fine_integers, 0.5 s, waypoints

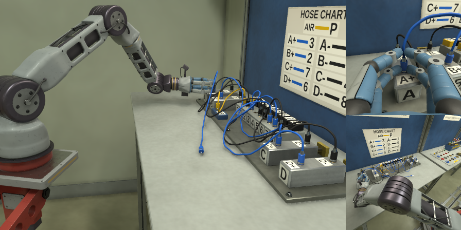R 904 -532 87, 14 -99 -4, -99 -14 1, 1, tips 19 -8 148, 18 9 147, -18 13 146, -18 -11 146. Base. Camera -469 -620 402, 93 18 -32, 19 -98 0
90355,-53188,8724,13450,-11617,12859,141,1873,-820,14760,1842,921,14724,-1842,1301,14573,-1842,-1118,14577,0,0,0

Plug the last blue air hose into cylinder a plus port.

89742,-48986,10376,13504,-11642,12829,2125,1888,-1799,14639,1842,1858,14671,-1842,1832,14671,-1842,-1909,14647,2,2,6
